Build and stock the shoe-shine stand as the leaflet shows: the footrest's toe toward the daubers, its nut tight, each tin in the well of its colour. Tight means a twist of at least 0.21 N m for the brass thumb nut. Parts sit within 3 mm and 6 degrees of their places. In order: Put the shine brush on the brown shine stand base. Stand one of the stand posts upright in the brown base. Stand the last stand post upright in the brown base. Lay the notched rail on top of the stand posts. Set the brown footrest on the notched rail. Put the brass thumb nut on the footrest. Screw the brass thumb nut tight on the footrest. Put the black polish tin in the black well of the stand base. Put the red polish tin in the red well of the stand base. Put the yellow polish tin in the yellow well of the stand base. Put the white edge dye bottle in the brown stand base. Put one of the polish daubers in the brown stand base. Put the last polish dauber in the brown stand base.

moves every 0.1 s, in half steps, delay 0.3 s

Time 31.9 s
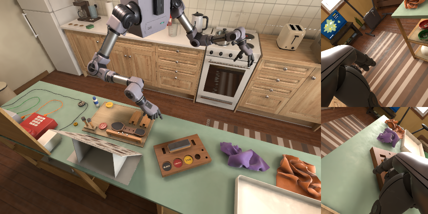C546 R473687411500600500594500465071t515488623i526604625m505543575r489540566l473537559e384633471 L649659518500600500428500569096t515512623i526395624m505394625r484394622l460398603e567637575

hold
hold
hold
hold
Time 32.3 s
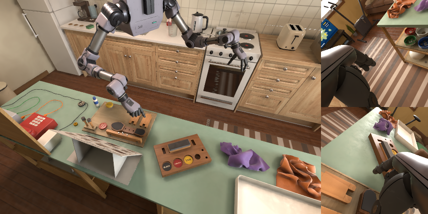C546 R457687414500600500591500459071t515488623i526604625m505543575r489540566l473537559e375633478 L640659510500600500433500574096t515512623i526395624m505394625r484394622l460398603e562637574

hold
hold
hold
hold
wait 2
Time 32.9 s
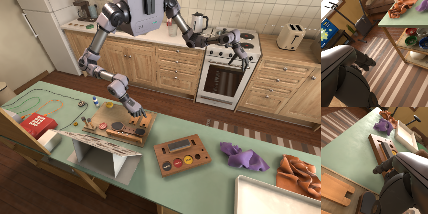C546 R458687414500600500591500459071t515488623i526604625m505543575r489540566l473537559e376633477 L641659510500600500432500574096t515512623i526395624m505394625r484394622l460398603e563637574

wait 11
R500514500t500507502i499497501
R499530498t500511502i499493501
R502542499t500513501i499491501
R500546497t500511500i499490500
R499544498t500502500i500496500
R499536498t500509500i499490500m500500498r500500499
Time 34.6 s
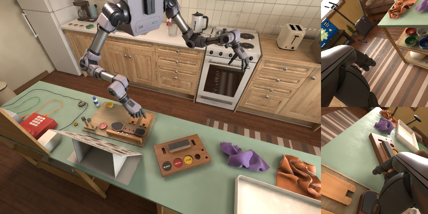C546 R458691414500600500591500459059t515497625i525598626m505543575r489540566l473537559e379636480 L641659510500600500432500574096t515512623i526395624m505394625r484394622l460398603e563637574

R499522498t500500499i500502499m500500499r500500501
Rt500501499i500500499r500500501
Rt500505500i499495500r500500501
Rt501520499i498479499m500500498r500500497l500501498
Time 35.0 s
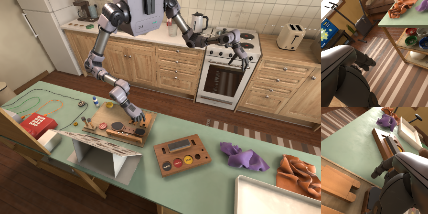C546 R458699413500600501591500459044t515506625i524587626m505543574r489540565l473537559e383640482 L641659510500600500432500574096t515512623i526395624m505394625r484394622l460398603e563637574

Rt500498500i500499500m500500501r500500499l500500501
Ri501507500l500500501
R503500500i501511500
Rr500500501
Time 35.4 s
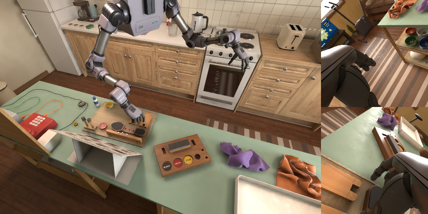C546 R458700413500600500591500459028t515517624i523576626m505543573r489540565l473538558e383640482 L641659510500600500432500574096t515512623i526395624m505394625r484394622l460398603e563637574

Rt500499500
hold
hold
hold
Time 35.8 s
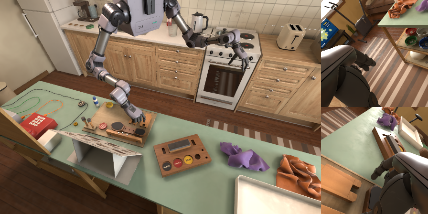C546 R459700413500600500591500459046t515505624i524588626m505543575r489540566l473538559e384640483 L641659510500600500432500574096t515512623i526395624m505394625r484394622l460398603e563637574

R514518505
R527536510
R538548515
R537552513
R526550508
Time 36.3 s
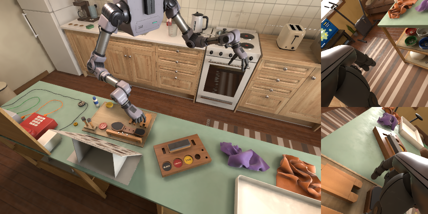C546 R461703414500600500591500459046t515505624i524588626m505543575r489540566l473538559e388643485 L641659510500600500432500574096t515512623i526395624m505394625r484394622l460398603e563637574

R514546505
R504538502
R501530502
R500516500
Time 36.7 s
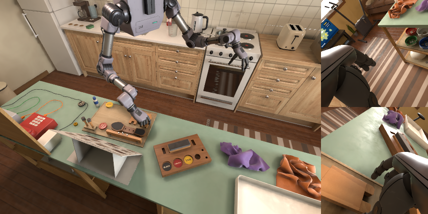C546 R466712416500600501591500459046t515505624i524588626m505543575r489540566l473538559e397648489 L641659510500600500432500574096t515512623i526395624m505394625r484394622l460398603e563637574

hold
R500500500
hold
Rt500501500i500498500
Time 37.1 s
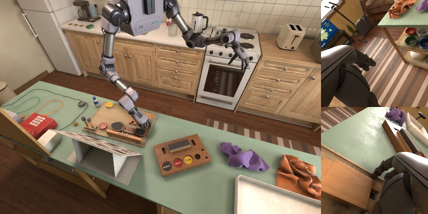C546 R467718416500600500591500459046t515505624i524588626m505543575r489540566l473538559e401650490 L641659510500600500432500574096t515512623i526395624m505394625r484394622l460398603e563637574

Rt500504500i499495500
hold
Rt500504500i499495500
Rt500503500i499495500
Rt500503500i499495500
Ri499495500
Rt500499500i500499500
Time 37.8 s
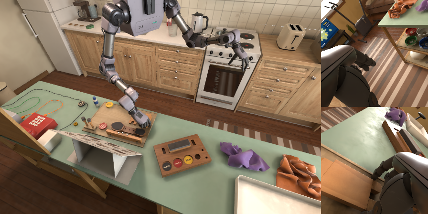C546 R467718416500600500591500459040t515508624i524583626m505543575r489540566l473538559e401650490 L641659510500600500432500574096t515512623i526395624m505394625r484394622l460398603e563637574

Rt501503500i500495500m500500498r500500499l500500499
Rt501505500m500500497r500500497l500500497
Rt500506500i499494499m500500497
Rt500506500i500494499m500500497r500500497l500500498
Rm500500497r500500497l500500498
R500500500m500500497r500500497
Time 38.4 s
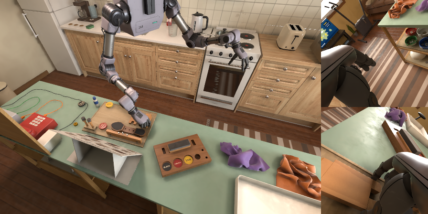C546 R467717416500600500591500459037t515510624i523580626m505543572r489540564l473538557e401650490 L641659510500600500432500574096t515512623i526395624m505394625r484394622l460398603e563637574

Rm500500497r500501498l500501498
hold
R500498500
R501484504
